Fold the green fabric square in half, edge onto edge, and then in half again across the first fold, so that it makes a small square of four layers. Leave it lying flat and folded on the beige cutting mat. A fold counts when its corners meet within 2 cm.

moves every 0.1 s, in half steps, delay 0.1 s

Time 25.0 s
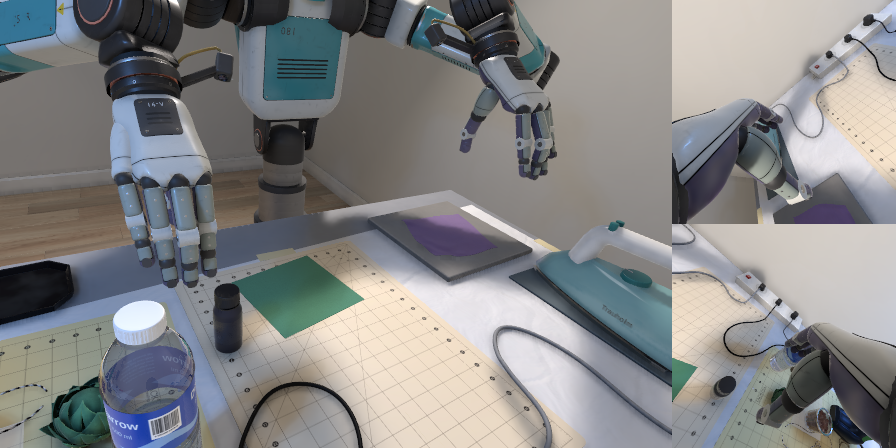C528 R467555340500600500550500413093t515490622i521603619m504605623r487605619l472601598e383522399 L561543393500600500450500587093t515510622i521397619m504395623r487394619l472398598e600522475

hold
Rm500499500
Ri498500500m500485501r500493502l500498501
Ri496500500m500461494r500464501l501481507
Ri495500500m501442477r501442485l504457503
Rm502449466r503439464l509440482
Rm502471471r504462462l509452467
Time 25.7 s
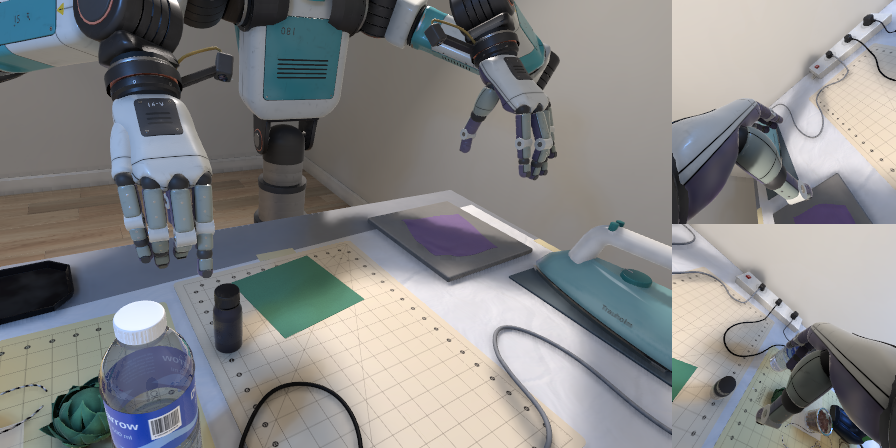C528 R467555340500600500550500413070t515490622i517603619m505547604r488547607l475558602e383522399 L561543393500600500450500587093t515510622i521397619m504395623r487394619l472398598e600522475

Rr503484472
Rm501497493r501496491l503493484
Rr500499497
Rr500499498l501499498 Lm500501500
Rr500500496 Li498500500m500515501r500508502l500502501
Li496500500m500539494r500536501l501519507
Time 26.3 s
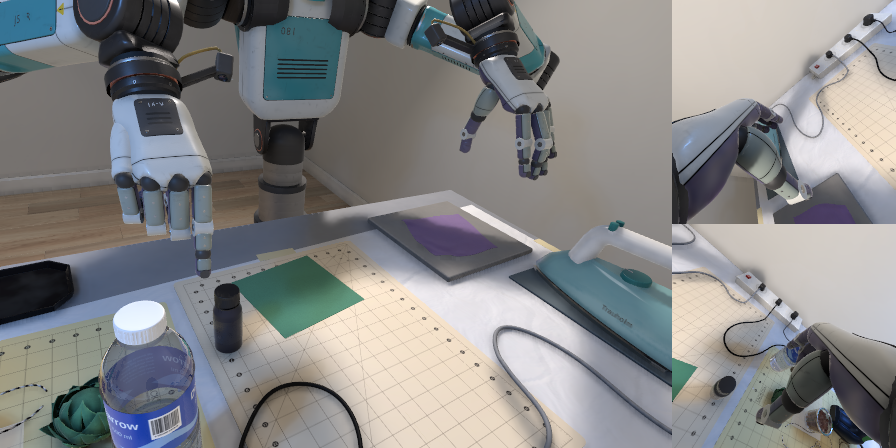C528 R467555340500600500550500413065t515490622i516603619m507536587r491531581l482533572e383522399 L561543393500600500450500587093t515510622i521397619m504396623r487395619l472399598e600522475

Rr500500498 Li495500500m501557477r501558485l504543503
Lm502551466r503560464l509560482
Lm502529471r504538462l509548467
Lm501511484r503516472
Lm501503493l503507484
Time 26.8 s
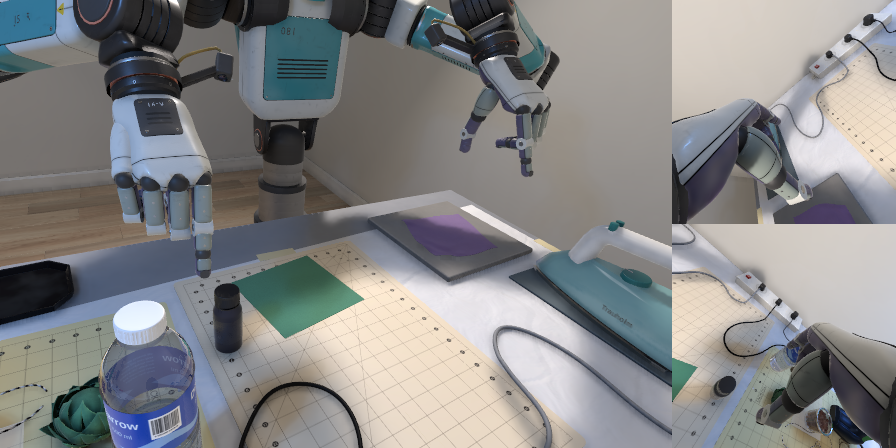C528 R467555340500600500550500413065t515490622i516603619m507536587r491532579l482532571e383522399 L561543393500600500450500587066t515510622i516397619m506462591r491466587l480464581e600522475

Lr500501494
R508500508500494500500t500504500i499497501 L485500496500502500500t500496500i499503501l501501498
R522500519500484500500t500508500i499494502 L460500489500508500500t500492500i499506502
R533504531500478500500t500510500i499491503 L435506483500512500500t500490500i500509503l501500499
R544510540500476500500t500510499i500490502 L418512477500512500500t500490500i500510503
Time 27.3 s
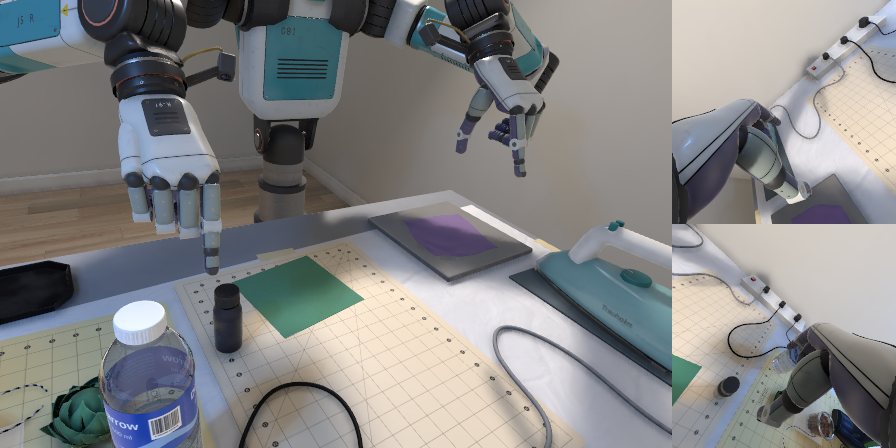C528 R470555342500600500556500417057t515496622i515599620m507536587r491532579l482532571e384523399 L555543392500600500454500589057t515504622i515401620m507463587r491468578l481468571e597523470

R548518544500476500500t500510496i500490497 L410520474500510500500t500490496i500510497
R547524542500476500500t500511489i500490491 L408528475500510500500t500489489i500511491
R545530541500478500500t500510487i500490486 L411538478500512500500t500490487i500510485e457518451
R544536540500478500500t501510489i501490487 L418548477498512501500t501491489i501510487e458520460
R540544535500476500500t501509493i502490492 L425558479498510501500t501491493i501510492
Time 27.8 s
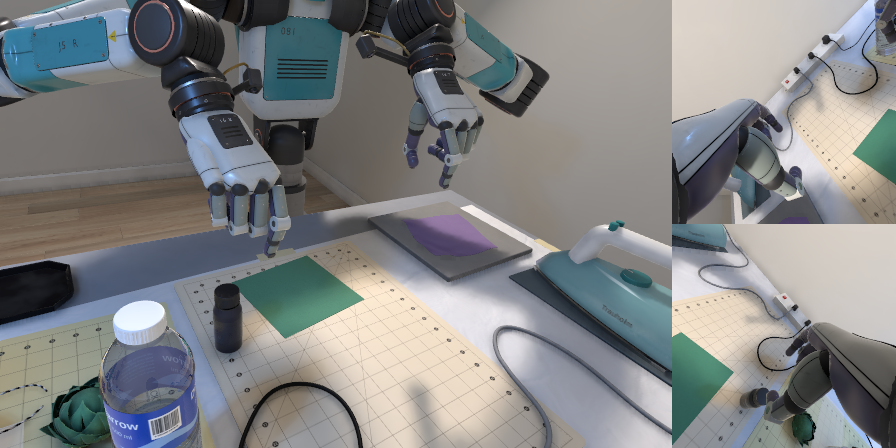C528 R483561354499600500573500432031t515513611i515582611m507536587r491532579l482532571e389530397 L532551385500600500463500593032t515488611i515418611m507463587r491468578l482468571e585528455

R533550529499476498500t502510495i502491497 L431566482500510500500t501491495i501509497
R527556525501476497500t500504499i500499499r500500499l501500499 L441574485500512500500t500495497i500502499
R522562521502478499500t501512496i502490496m500499497r500499496l501500497 L453582488498512501500t500496498i500502499
R518564516500478500500t500501499i500498500m499500500r500500499l501500500 L464590492498512501500t500499500i500503499r500501499
R512564512498476501500t500501499i500496499l500500501 L473592494498512501500t500495499i501508498m500501497r500501497l501501498e483538512
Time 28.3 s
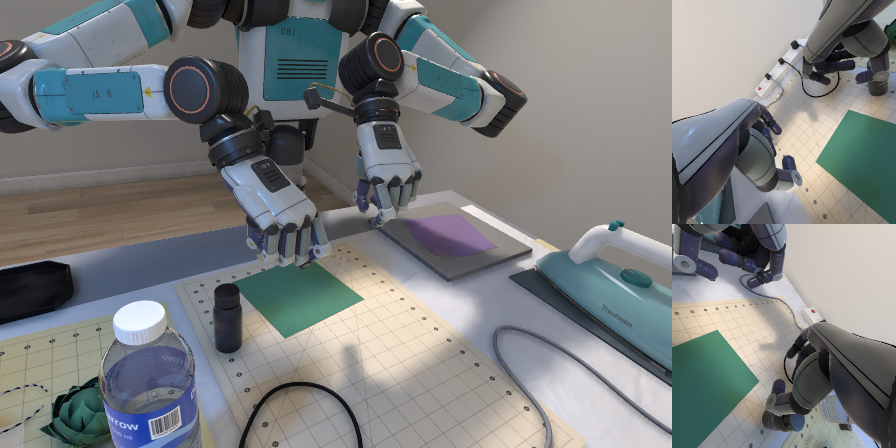C528 R491577361500600500586500449011t517526604i518570604m507536585r491531577l482532569e392537399 L516571380500600500473500596017t516478604i517427605m507464587r491468578l482468571e575539453

R505558507500476500500t500497500i499503501m500501502 L483582497500510500500t500499500i500501500m499500500r500501500l501500500e490528513
R501544502500478500500i500502501 L493564499500510500500t501495498i501504499m500501499r500500498l501500499
R498526501499484498500 L496538502500508500500t501501500i500497501m500500502r500500501l500499501
L500514500498504501500
L500502500i499497501m500499501
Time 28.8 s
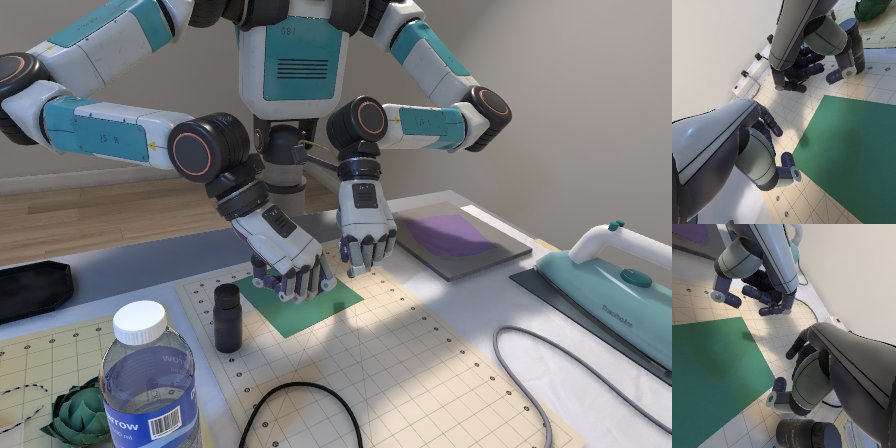C528 R492589362500600500594500466015t517524604i517572605m506537587r491532578l482532570e393539400 L512588380500600500482500598012t517474604i518431605m506464586r491469578l481468570e574544455

Ll501500501
R503498501 L503498501
hold
R500504500 L500504500
R502522499 L502520499
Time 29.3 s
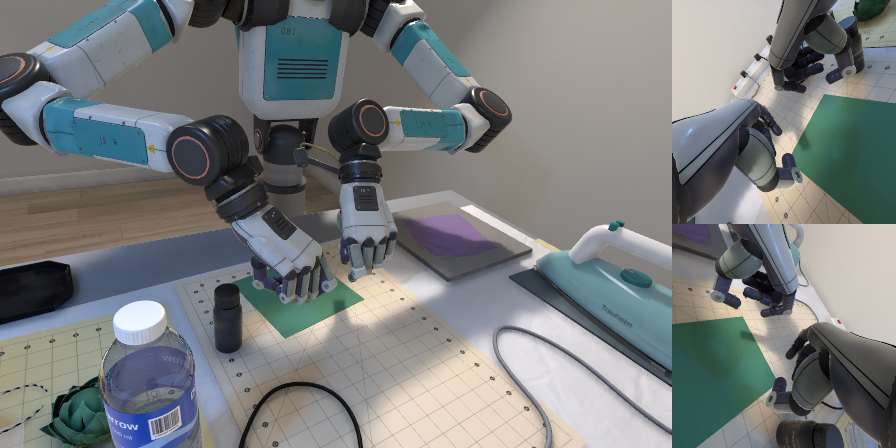C528 R492589362500600500594500466015t517524604i517572605m506537587r491532578l482532570e393540400 L513589379500600500482500598015t517476604i517429605m506464586r491469578l482468570e574544455

R506540499 L506538499
R506548499 L508548499
R503546501 L503548501
R500538500501500502500 L498538501500502500500
R497526503 L497526503e496504502
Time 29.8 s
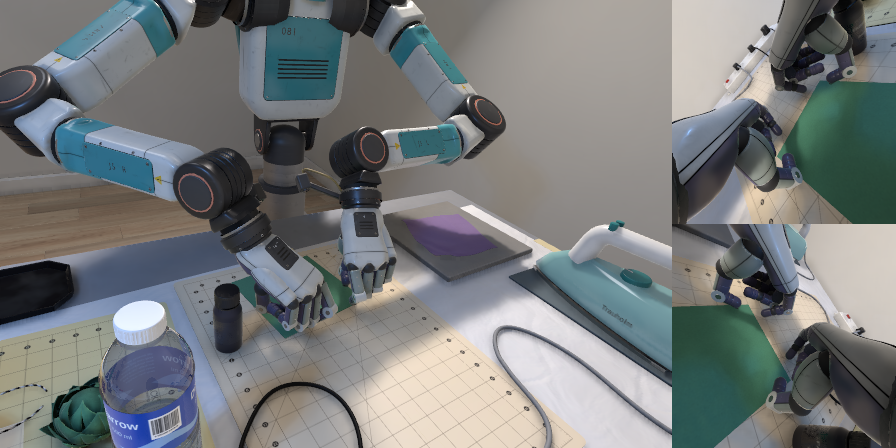C528 R493601362500600500594500466015t517524604i517572605m506537587r491532578l482532570e396545402 L513601379500600500482500598015t517476604i517429605m506464586r491469578l482468571e572549458

R500510500 L500512500500500500500
R500506500
R500504500
R500504500i499501501 L503504501
hold
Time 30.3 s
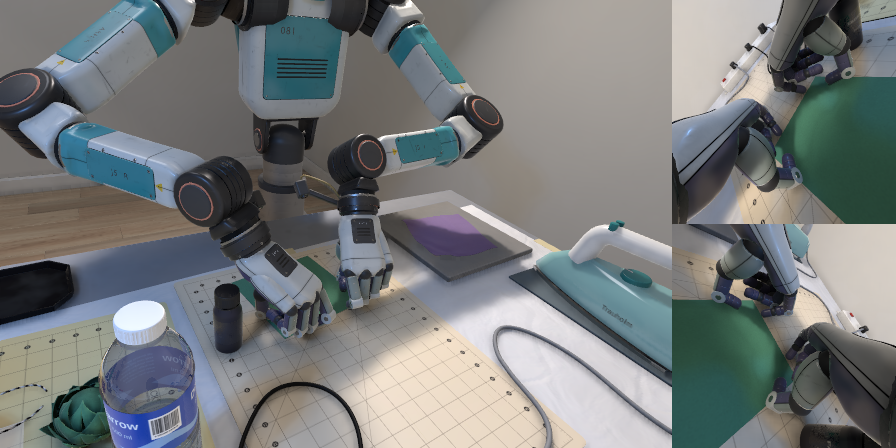C528 R493602362500600500594500467014t517524604i518570604m506537587r491532578l482532570e396545402 L513601379500600500482500598014t517476604i517430604m506464586r491469579l482468571e572549458

Lt499500500
R496504502t500503500i500498501 L499504503t500496500i500502501
R495504502t500505500i500496501 L500506504t500495500i500504501
L500506504
R495506502t500503500i500496500 Lt500497500i500504500
Rt500502500i500496500 L498506505t500498500i500504500
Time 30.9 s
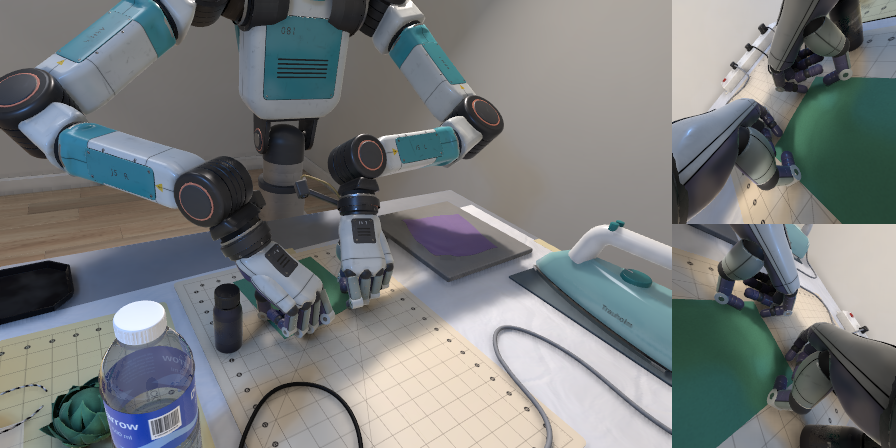C528 R493602362500600500594500467008t517529604i518567605m506537587r491532578l482532570e396545402 L513601379500600499482501598009t517472604i518432605m506464586r491469579l482468571e572549458

R495508504t500502500i500496500 Lt500498500i500504500
R493506505t500502500i500496500 L498506505t500498500i500504500
Rt500503500i500496500 L498506505t500497500i500504500
R495506504i500496500 L498506505i500504500
R495506504t501503500i501496500 L498506505t501497500i501504500
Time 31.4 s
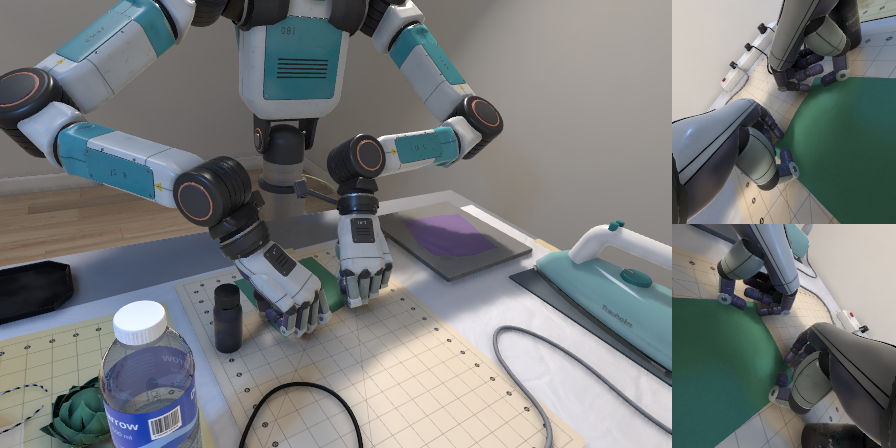C528 R493602362500600500594500466002t517532604i518562604m506537587r491532578l482532570e395545402 L513602380500600500482500598002t517468604i518438604m506464586r491469579l482468571e572549458

Ri501496500 L498506505i501504500
Rt501503501i501496500 Lt501497501i501504500
R496506502t500503501i500496500 Lt500497501i500504500
Rt500503501i500496500 Lt500497501i500504500
Rt500503501i500496499 Lt500497501i500504499
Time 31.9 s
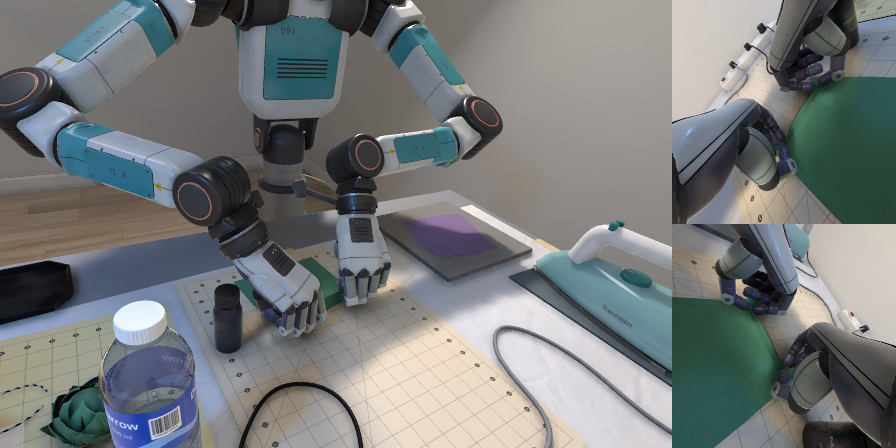C528 R492602363500600500594500466000t517537603i519556603m506537587r491532578l482532570e395545402 L513602380500600500482500598000t517463603i519444603m506464587r491469579l482468571e572549458

Rt500503501i501496499 Lt501497501i501504499
Rt500503501i501496499 Lt501497501i501504499
Rt500498501i501495499 Lt501501501i501504499
Rt501504498i501495496m500499499r500499499 Lt501497498i501505496r500500499l501500500
Rt502513492i502488490m500498496r500499496l501500497 Lt502488493i502512491m500502496r500501496l501501497
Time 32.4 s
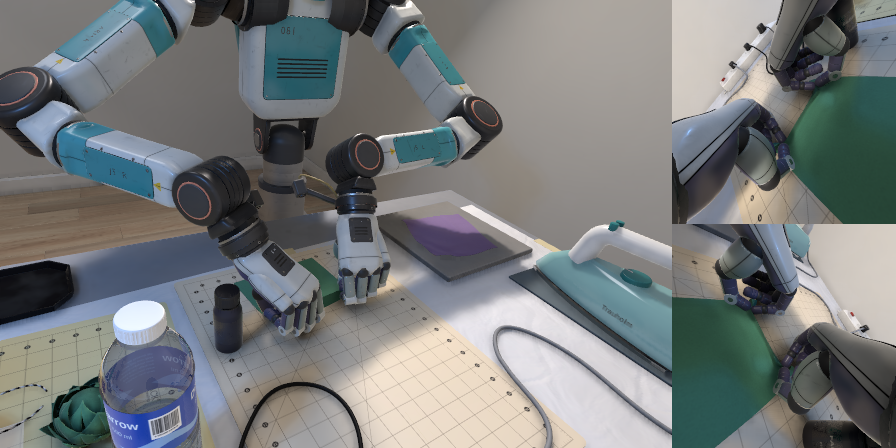C528 R492602363500600500594500466000t517539603i520553603m506537587r491532578l482532570e395545402 L513602380500600500482500598000t517461603i520447603m506463587r491469578l482468570e572549458

Rt503521486i504483484l502499496 Lt503480487i504517485l502501496
Rt503521485i504482483m500498496r500499496 Lt503479486i504518483m500502496r500501496
Rm500498496r500499496l502500496 Lm500502496r500501496l502500496
R497494503497500497500m500498496r500499496l501500496 L501494502497500497500m500502496r500501496l501501496
R498478505490500491500t503520486m500499496r500499496l501499496 L499478503490500491500m500501496r500501496l501501496
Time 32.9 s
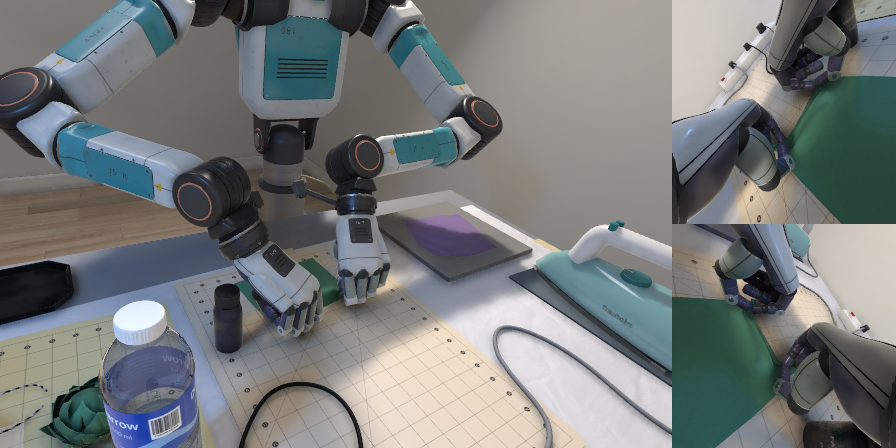C528 R492602363500600500594500466000t517540602i520552602m506534582r491530574l483531565e395545402 L512602380500600500482500598000t517460602i520447602m507466582r491470574l483469566e572549458

R494464507482500484500m500499496r500499496l501499496 L494464507483500486500m500501496r500501496l501501496
R490460511478500479500t504521485i504483485m500499496r500499496l501500496 L490460513478500479500m500501496r500501496l501500497
R484466518475500478500t504521484m500499496r500499496 L484466518474500476500m500501496r500501496l501500497
R480472524473500479500m500499496r500499496 L480472524473500479500m500501496r500501496e488504492
R478480529475500478500m500500496r500500496l500500498 L477480528475500478500m500501496r500500496l500499498
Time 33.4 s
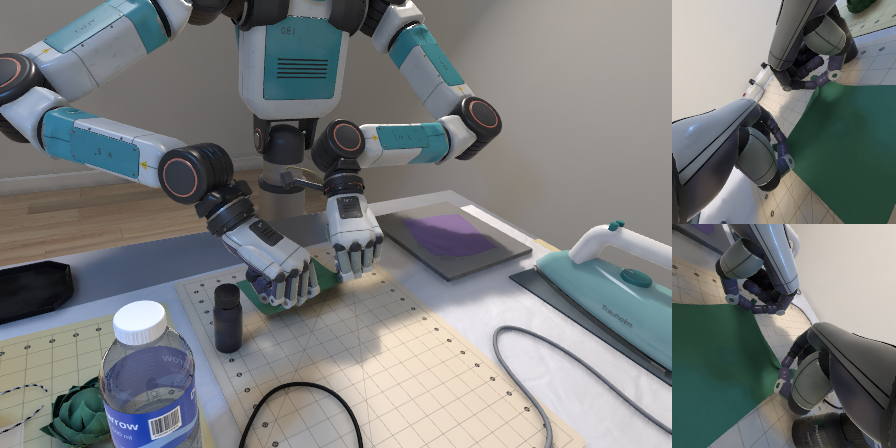C528 R490593365516597481592479468000t516540603i520551602m507532575r492529568l484531558e382540410 L510593382516597481484522596000t517460602i520447602m507468575r492472569l484470559e571550458

R476486530475500478500 L476486530475500478500m500500497
R480492524482500484500m500500497r500500497 L480494524483500486500m500500497r500500497l500499499
R490498513m500500498r500500497 L490498513492500492500m500499498r500500497
R498502501
R499502498500500500500 L499500498500500500500r500499498
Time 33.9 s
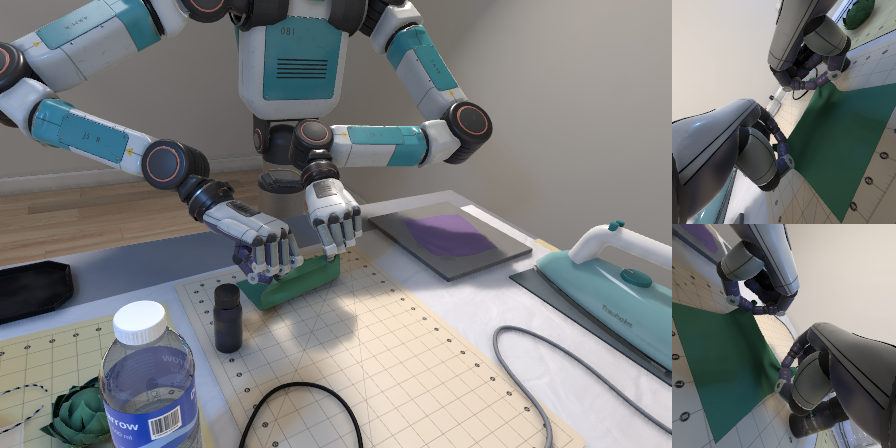C528 R486591370528590467588462473000t516540604i520551601m507532571r492528565l483531556e376540419 L507591387529590467488538592000t517460602i520447602m507468570r492472565l483469557e567552457

Lr500499498
hold
R497500503 L499502503
R487502519494502496500 L488504518492502497500
R476508535486504493500 L476508535486504493500e489514505
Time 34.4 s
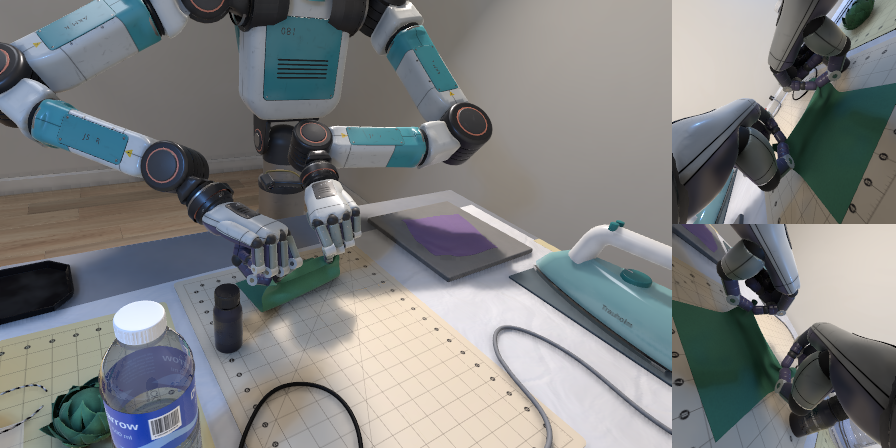C528 R486591370529590466588462473000t516540604i520551601m507532570r492528564l483531556e374541421 L506591387529590466488539591000t517460602i520447602m507467570r492471564l483469556e567553457

R472516541488504492500 L471514539488504492500
R474520536492504492500 L475520533492504492500
R479522527498504496500 L481524526498504496500
R484522523t505521484 L485522520503502501500
R489518514503502503500 L490518513505500502500
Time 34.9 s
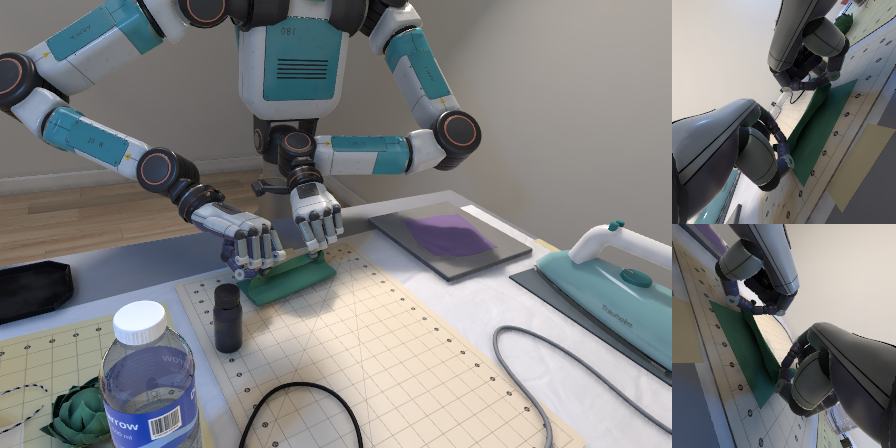C528 R479595379532585459585455473000t516540604i520551601m507532570r492528564l483531556e370546437 L500595396532585458494546589000t517460602i520447602m507467570r492471564l483469556e563558459

R493516510 L493514510505500502500
R496508506503500501500 L497508503
hold
hold
hold
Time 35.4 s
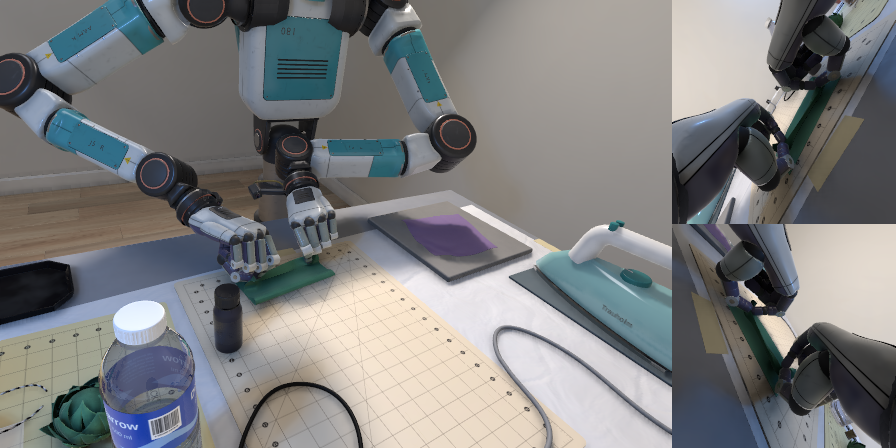C528 R478598381531586460585456471000t516540604i520551601m507532570r492528564l483531556e370546438 L499598397531587461493543590000t517460602i520447602m507467570r492471564l483469556e562559460

R500498500501500502500t505519486i504485487m500500501r500501500l500500502 L499498503501500502500t503483489i504516487m500500501r499500500l500500502
R498498501503500503500t503508495i501497496m500500505r500501505 L499496503503500503500t501494496i501504495m500500503r500500503
R499496503506500504500t501493500i498513503m500502509r499503507l500500508 L499496503504500505500t499508501i498489502m500498509r499498510l500501509
R499494503507500506500t501488499i497519504m500504514r499502510l500501509 L499496503507500506500t500513503i498483503m500498510r500499508l499499512e505492496
R497492503508500508500t501485501i496520504m499504512 L496494506510502507500t500515503i497482504
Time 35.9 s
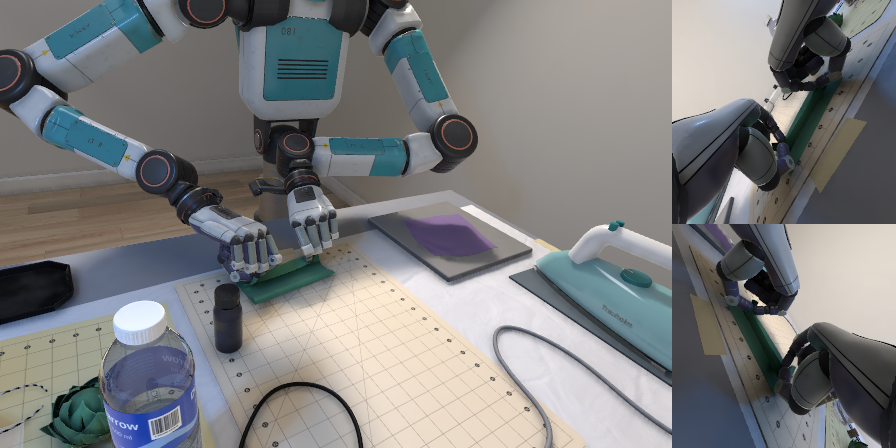C528 R477598382528589464587460470000t517535603i519562604m507534579r491531572l483531563e369543435 L498598398528589464492540591000t516466603i519438604m507466578r492470573l483470564e563558460

R499494503510500509500t501490503i498509502r500501503l500501504e496468462 L499492503510500509500t501509503i499491502r500499503l500498506
R499494503514500511500t500496501m500501503r500501502l500500502 L499492503513500510500t501503499m500499503r500499503
R497492503516500512500t500499500i500499500r500500502l500501502 L498492505516500512500i500501500m500499503r499499503
R489494509522500514500i500499500l500501502 L495494513521500517500t500500499m499498505l500500502
R480498515526500519500l500501504 L491500524526500519500
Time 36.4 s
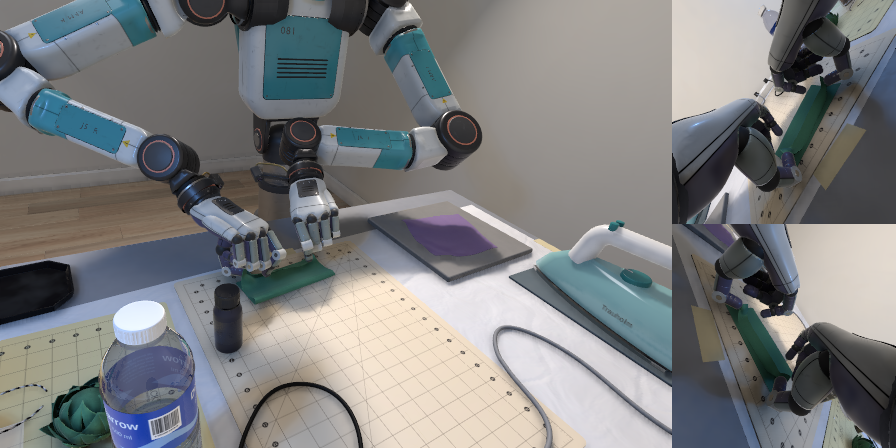C528 R476596383518596477590475465013t517526604i517571605m507536587r491531577l483532567e369534423 L497596400517596477488525596012t518474604i517430606m507465584r491469578l482468570e565557461

R475508518527500521500 L488508527527500521500
R474516516529500522500 L492518526529500520500e512504512
R477522512529500522500 L495522524529500522500m500500501e515502513
R482520508527500521500 L496520521527500521500
R490512507517498514500 L498512514517500514500
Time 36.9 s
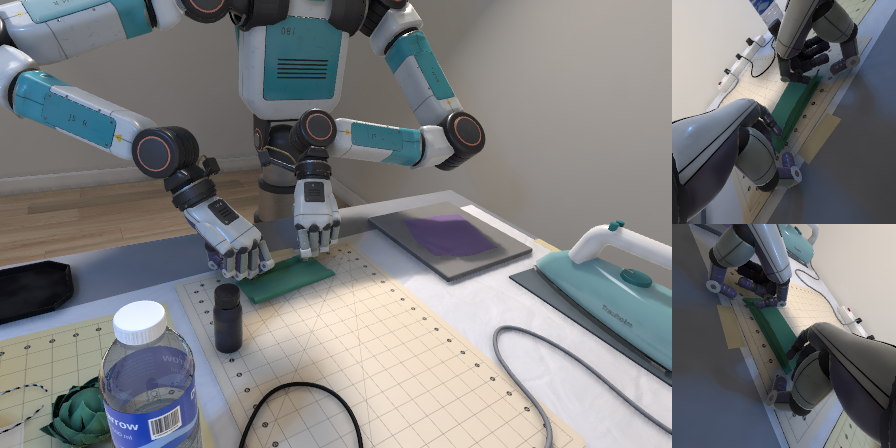C528 R469601388498600502592503462013t517526604i517570605m507536587r491531578l482532570e371528415 L494601408498600503486497599012t517474604i517430606m506464587r491469578l481468571e568558465

R497498503 L500500504
R499484503 L501486502
R500470500 L500470500499502498500
R497460497499498498500 L496462491497514499500
R490458493499496498500 L491464480497528499500
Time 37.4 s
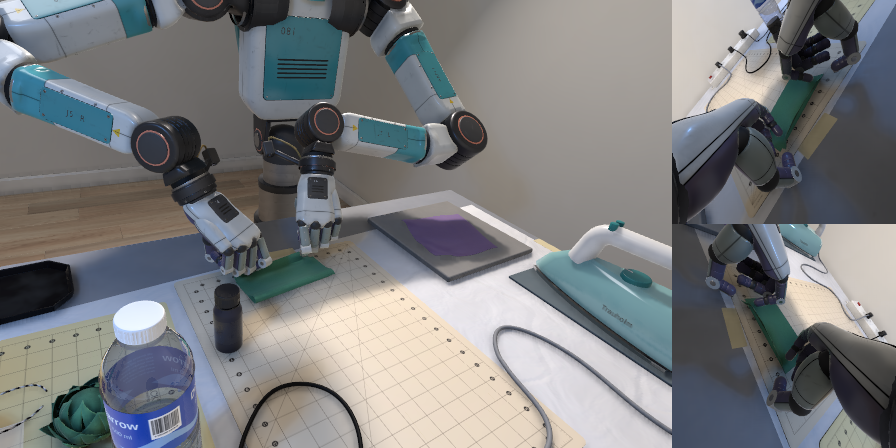C528 R468596388496600505593506463013t517526604i517570605m507536587r491531578l482532570e371524414 L494596408496600505491495599012t517474604i517430606m506464587r491469578l481468571e569557463

R483460492499494498500 L489470470498534501500
R477462488499494498500 L485476461498534501500e511464471
R471464484499494498500 L485482456497534499500
R468468481497494499500 L482486455497536499500
R466472482497496499500 L484490454498536501500
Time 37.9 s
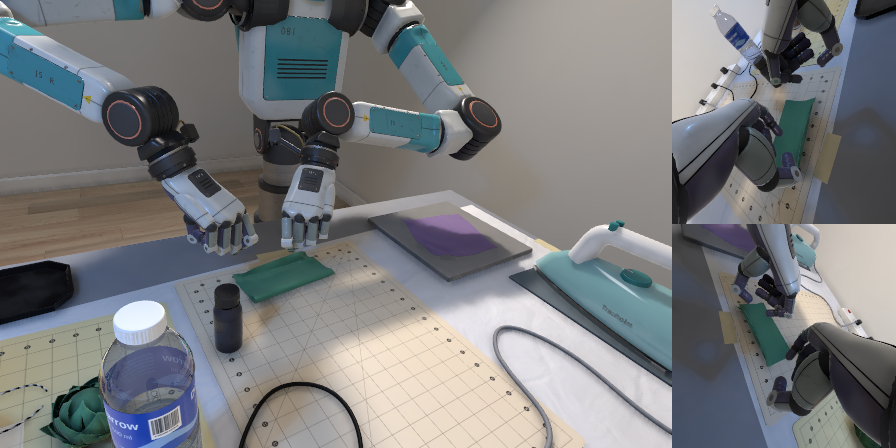C528 R462587385497600504595504468013t517526604i517570605m507536587r491531578l482532570e368510413 L490590398498600504520496598012t517474604i517430606m506464587r491469578l481468571e571549457

R465474480499496498500 L482494453498534501500
R462478479499494498500 L482496453496534502500
R462480479499494498500 L482496455496534502500
R462480479499494498500 L484498454497534499500
R460482478497494499500 L484500454497534499500
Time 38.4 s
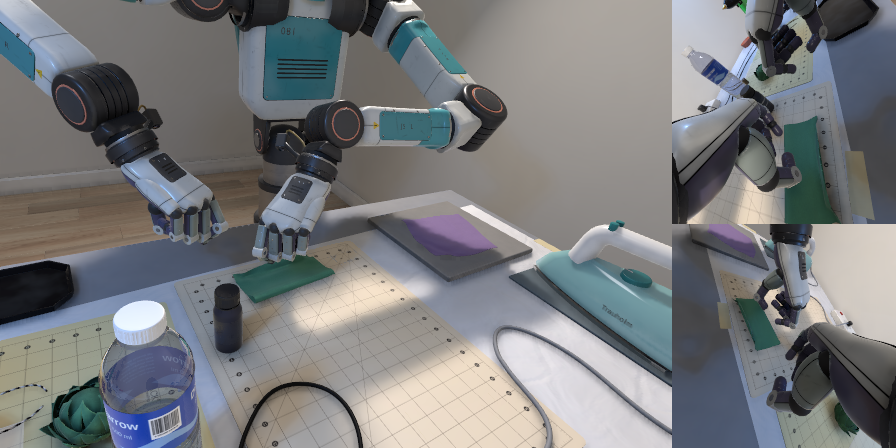C528 R451580379498600502596502473013t517526604i517570605m507536587r491531578l482532570e368487414 L485589384500600503553498585012t517474604i517430606m506464587r491469578l481468571e568541448

R459484477497494499500 L482504453496534502500e480472470
R462486478499494498500 L483506457496534502500
R466490482499494498500 L488508464497534499500
R475492487497494499500 L491510475497532499500
R486496493 L494508487498520501500
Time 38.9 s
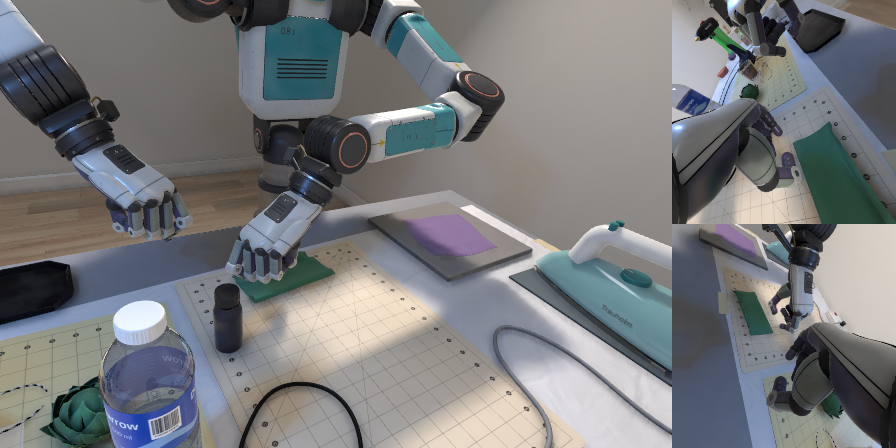C528 R442577373500600500598500478013t517526604i517570605m507536587r491531578l482532570e366482418 L481591374500600501577499564012t517474604i517430606m506464587r491469578l481468571e562535441

hold
hold
L501498502
L500500500
L501500506
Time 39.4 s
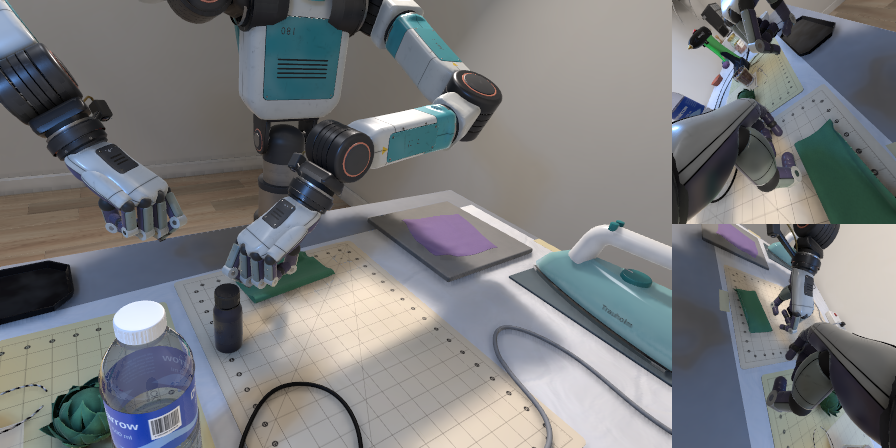C528 R441577373500600500598500479013t517526604i517570605m507536587r491531578l482532570e366482418 L481592373500600501579500561012t517474604i517430606m506464587r491469578l481468571e562535441

L505500535498498501500
L512504567500496500500
L519508583500496500500
R503498501 L519512583
L518518571
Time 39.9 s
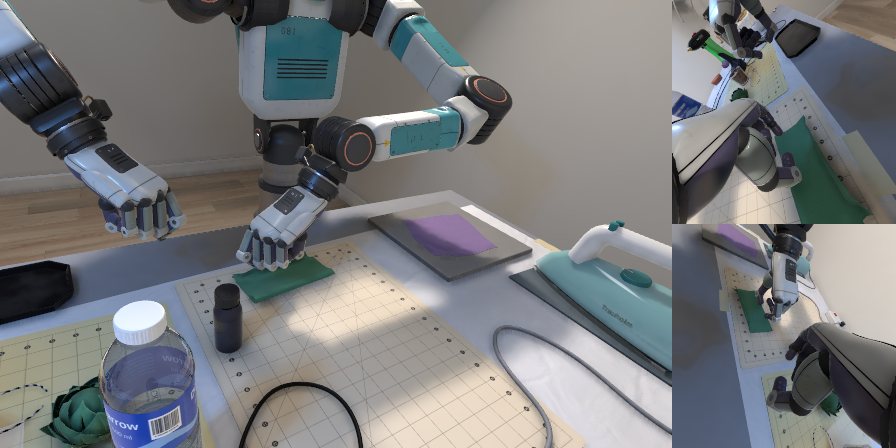C528 R442576373500600500598500479013t517526604i517570605m507536587r491531578l482532570e366482418 L484593389500600500578501563012t517474604i517430606m506464587r491469578l481468571e572539450

L516522556
L506522539e515510520
R498500501 L497518523
L492516512
L492516512
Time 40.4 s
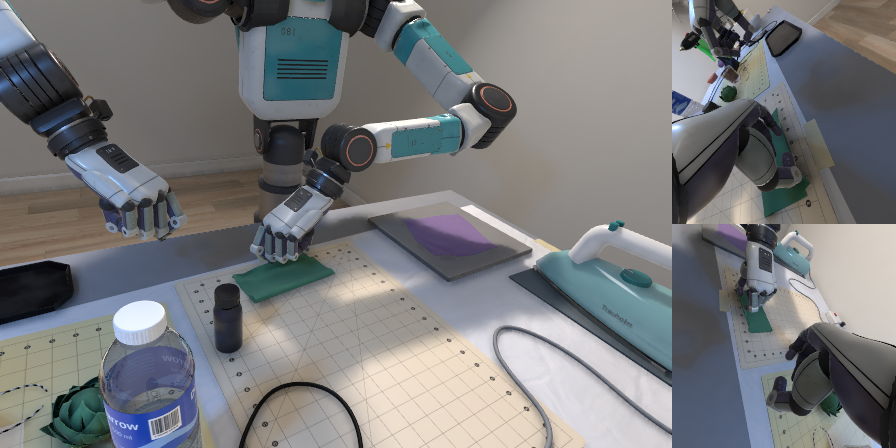C528 R442577373500600500598500479013t517526604i517570605m507536587r491531578l482532570e366482418 L486599399500600500577500563012t517474604i517430606m506464587r491469578l481468571e575542455

L493516510
L494514507
hold
L499500503
R499498503 L498486501
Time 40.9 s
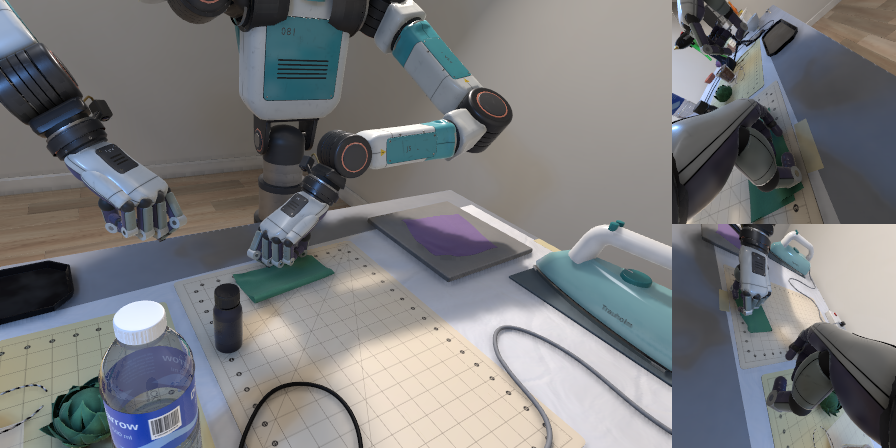C528 R441577373500600500598500479013t517526604i517570605m507536587r491531578l482532570e366482418 L484601401499600500578501563012t517474604i517431605m506464587r491469578l481468571e574544456

L499470494
L501458478
L502460471
L501474478
hold
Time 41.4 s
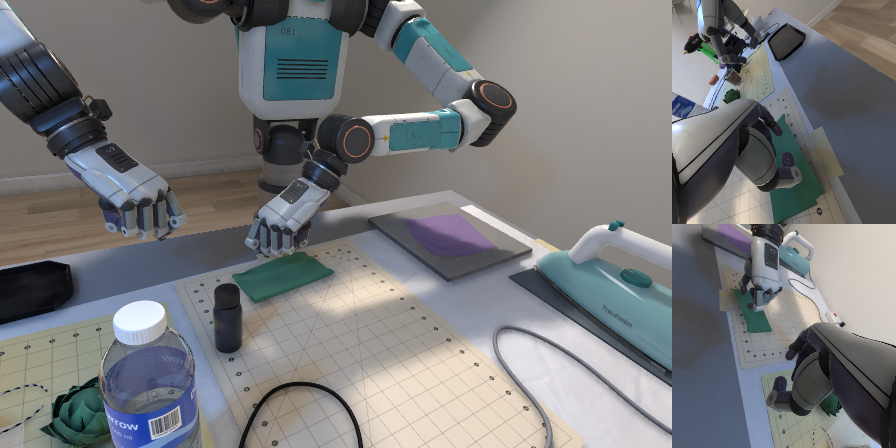C528 R441577373500600500598500479013t517526604i517570605m507536587r491531578l482532570e366482418 L485593396500600500578500563012t517474604i517430606m506464587r491469578l481468571e574540452

hold
hold
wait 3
L497498503
hold
hold
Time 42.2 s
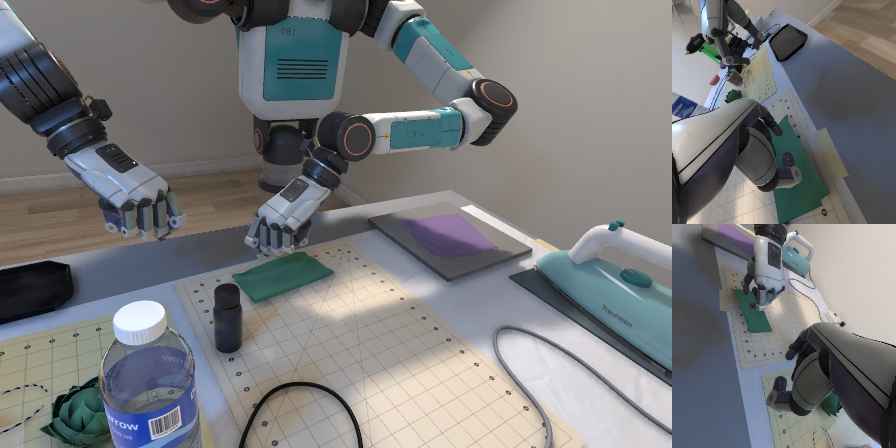C528 R441576373500600500598500479013t517526604i517570605m507536587r491531578l482532570e366482418 L484593396500600500578500563012t517474604i517430606m506464587r491469578l481468571e574540452

hold
L514512483
L526524464
L527532466
L518532477
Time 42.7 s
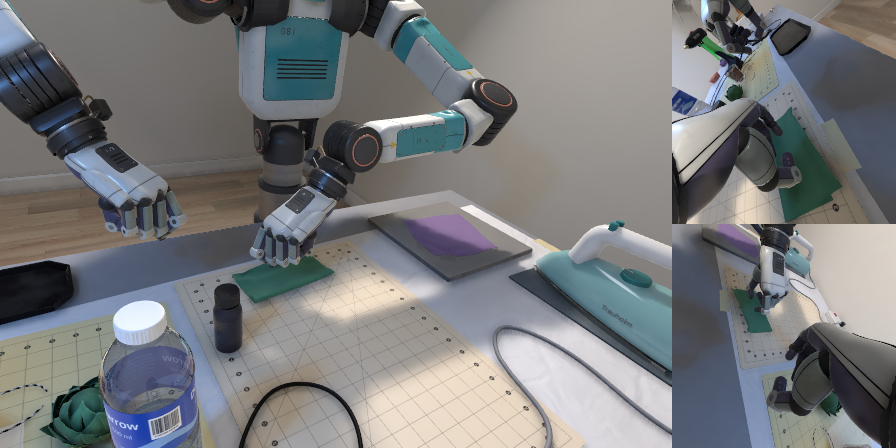C528 R441576373500600500598500479013t517526604i517570605m507536587r491531578l482532570e366482418 L488597390500600500578500563012t517474604i517430606m506464587r491469578l481468571e574540452

L510526489
L504518494
L504510494
L507504490
L510502489
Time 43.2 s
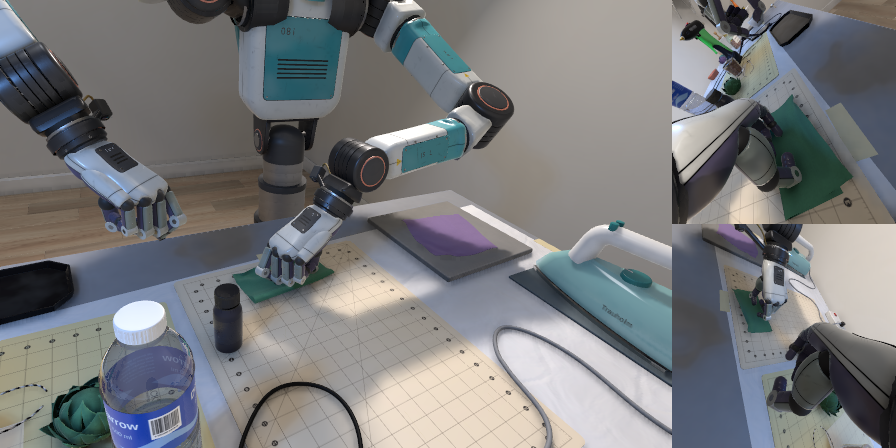C528 R441576373500600500598500479013t517526604i517570605m507536587r491531578l482532570e366482418 L490601388499600500578501563012t517474604i518431605m506464587r491469578l481468571e573541452

L511502491
R500498500 L508500494
L503496497i499498501
L498484496e500484491
R498500501 L491468491
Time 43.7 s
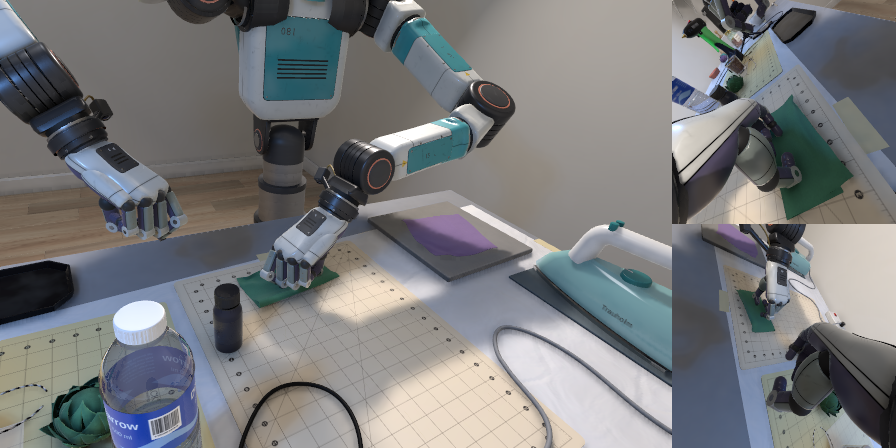C528 R442576373500600500598500479013t517526604i517570605m507536587r491531578l482532570e366482418 L492600386499600500578500563012t517474604i517430606m506464587r491469578l481468571e574539452

L478460475i500501500
L465462461i500501500
L457472453
L460482454
L476490471
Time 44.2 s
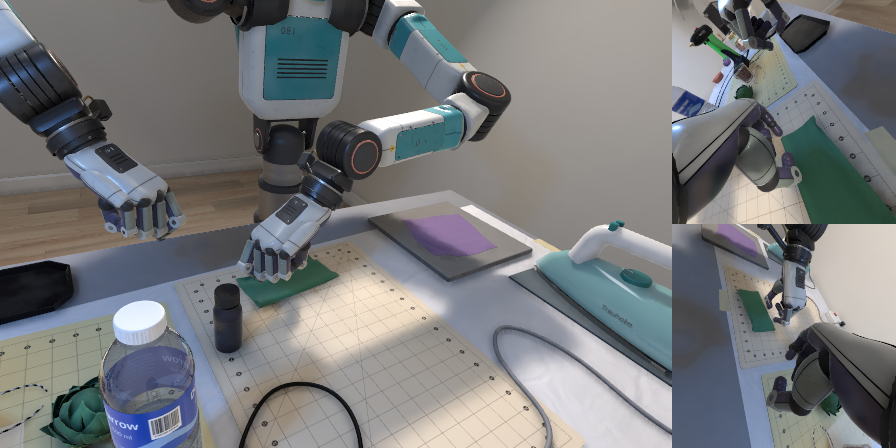C528 R441576373500600500598500479013t517526604i517570605m507536587r491531578l482532570e366482418 L483592376500600500578500563012t517474604i517430606m506464587r491469578l481468571e564535443

hold
hold
hold
L499516498
L501530493
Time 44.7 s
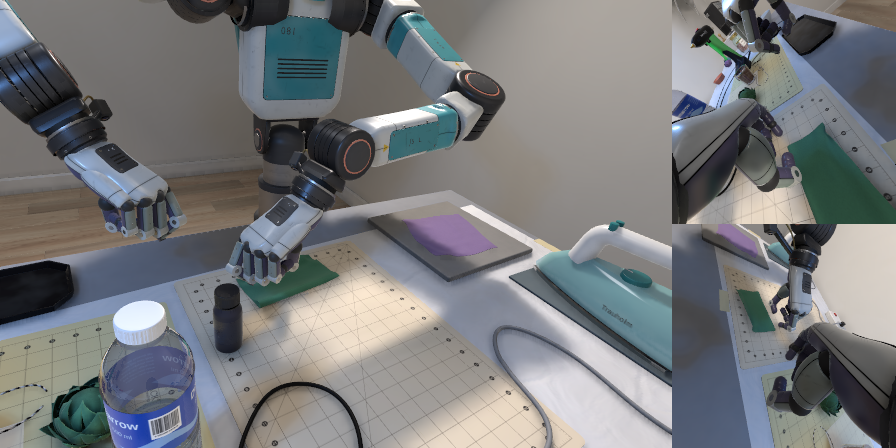C528 R441576373500600500598500479013t517526604i517570605m507536587r491531578l482532570e366482418 L482593374500600500578500563012t517474604i517430606m506464587r491469578l481468571e563536442

L502538495500502500500
L501536497
L500532500
L501526502
L501514502
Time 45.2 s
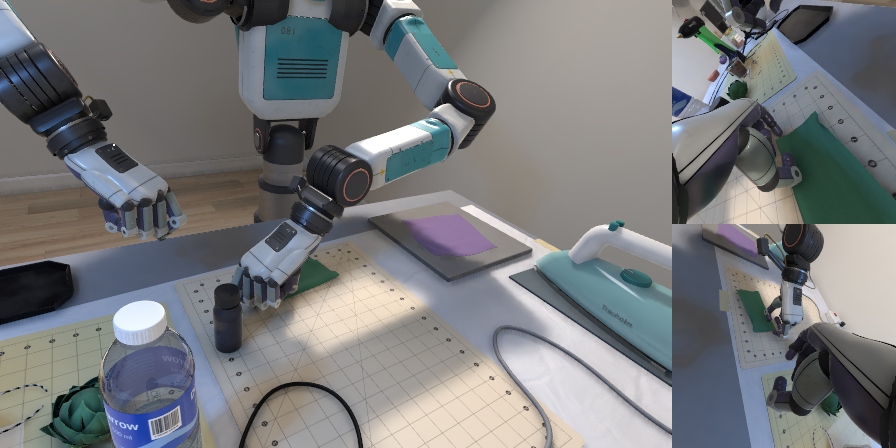C528 R441576373500600500598500479013t517526604i517570605m507536587r491531578l482532570e366482418 L482601373499600500578501562012t517474604i517431605m506464587r491469578l481468571e560540443

hold
L501508502
Li500499501
Lt500498500i500501500
L502508504t500495500i500504500
hold
L504508505
Li500504500
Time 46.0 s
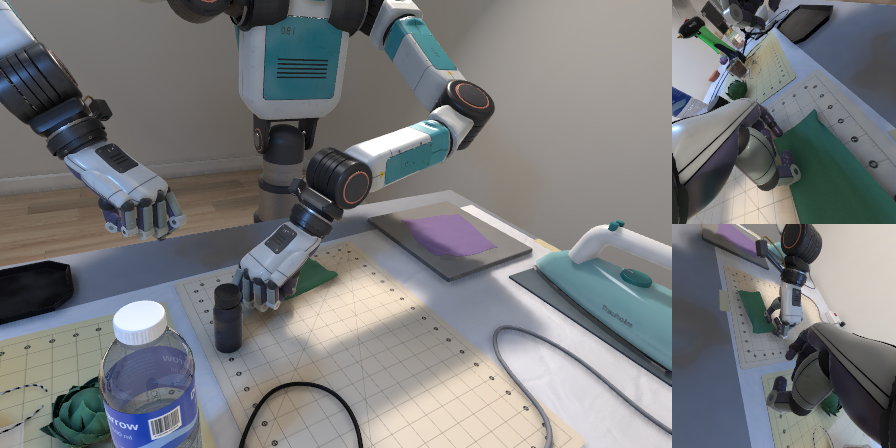C528 R441576373500600500598500479013t517526604i517570605m507536587r491531578l482532570e366482418 L482601373499600500578501562007t517471603i518434604m506464587r491469578l481468571e560540443

L504508505t500498500
Lt500498501i500504501
R501498502 L505508507t500497501i500504500
Li501504500
R502500499 L506508504t501497501i501504500
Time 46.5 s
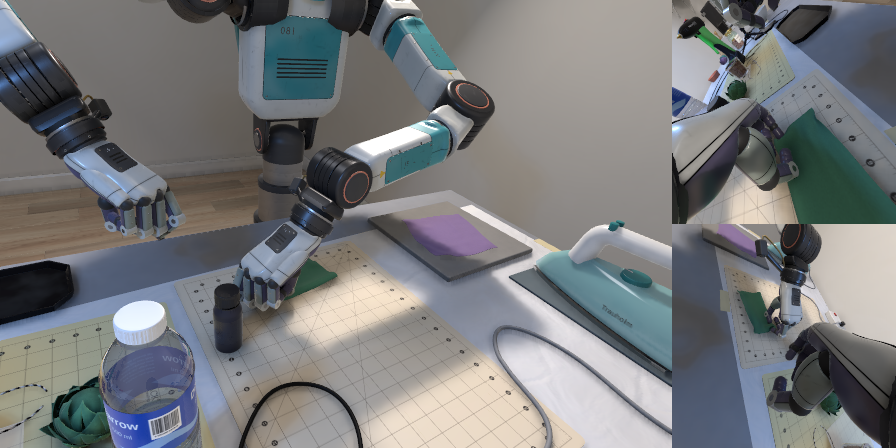C528 R441576373500600499598500479013t517526604i517570605m507536587r491531578l482532570e366482418 L482602374499600500578501562001t517467603i518438604m506464587r491469578l481468571e561540443

R502500499 L506508504i501504500
Lt500497501i500504500
Li500504499
Lt500497501i500504499
R496500502 Li500504499
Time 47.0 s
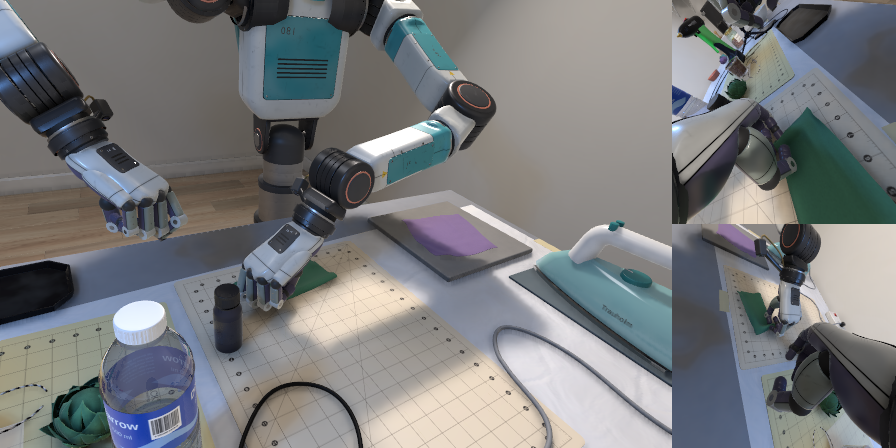C528 R442576373500600499598500479013t517526604i517570605m507536587r491531578l482532570e366483418 L483602374499600500578501562000t517462603i519444603m506464587r491469578l481468571e561540444

Lt500497501i500504499
Lt500502501i501504499
Lt500501501i500501500
R500498500 Lt502492496i502508494m500501498r500501498l501500498
Lt502484491i503514489m500502496r501501496l502501496
L503500503498500501500t504479486i505518484m500502496
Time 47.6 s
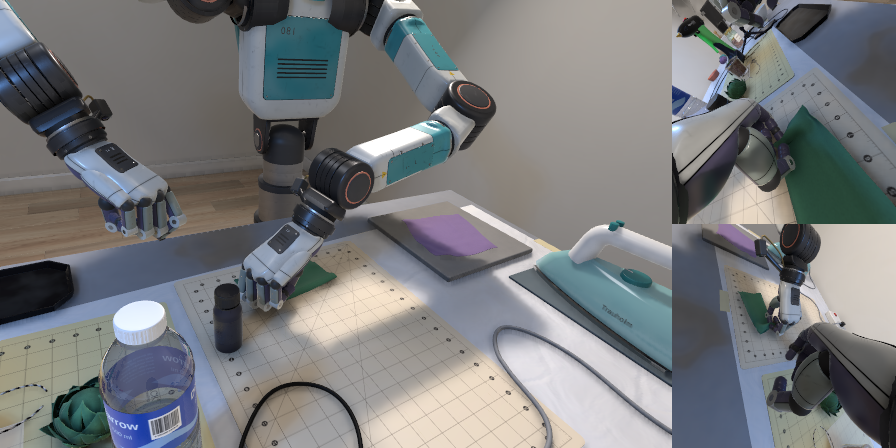C528 R441576373500600500598500479013t517526604i517570605m507536587r491531578l482532570e366482418 L483602374499600500578500562000t517461602i520447603m506464586r491469577l481468570e561540443

L503486503496500506500m500502496r500501496l502500496
L506472504492500512500m501502496r500501496l502500496e528496514
L508462508486500517500m501501496r500501496l502500496e539498524
L510466509485500515500m500501496r500501496l501500496
Lm500501496r500501496l501501496
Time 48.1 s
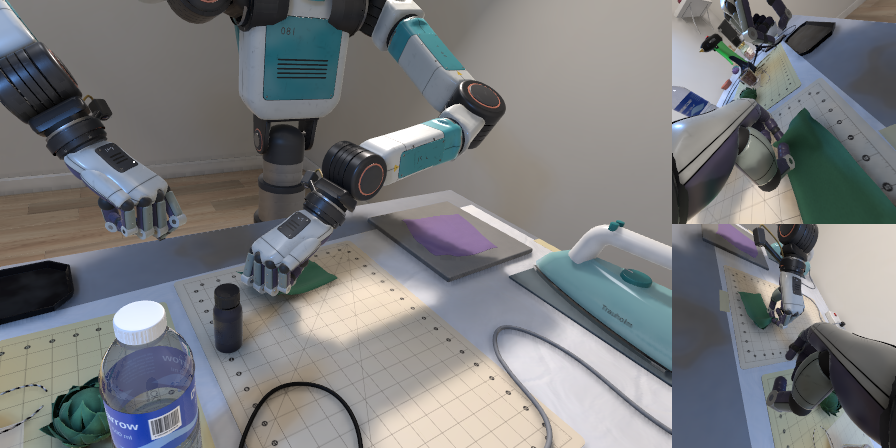C528 R441576373500600500598500479013t517526604i517570605m507536587r491531578l482532570e366482418 L484595375489599491577514562000t517460602i520447603m507467579r492471571l484469562e568540448

R500500500 L501496502499500503500m500501496r500501496l500500496
Lm500501496r500501496
Lm500501496r500501496
Lm500500497r500500496l500500499
Lm500500497
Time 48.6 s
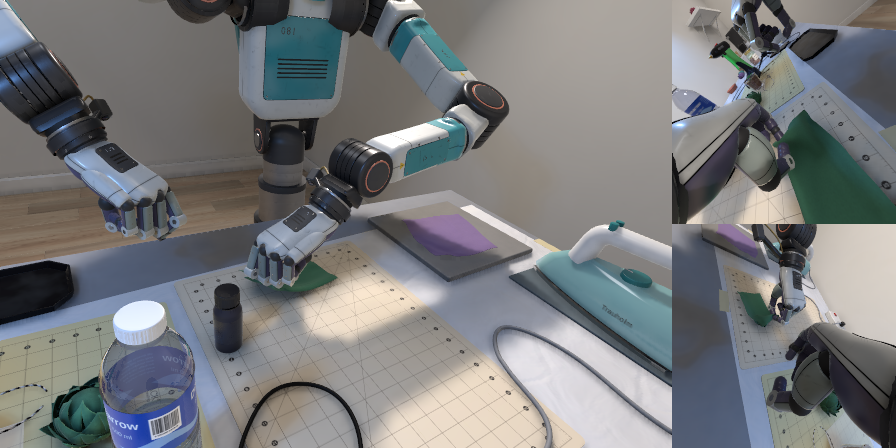C528 R442576373500600500598500479013t517526604i517570605m507536587r491531578l482532570e366482418 L485595375488599490577515562000t517460602i520447603m507468573r492472566l483469558e569540449

hold
R500500500 Lm500499498r500499498
hold
L503494503495500504500
L516484511486498513500r499500498
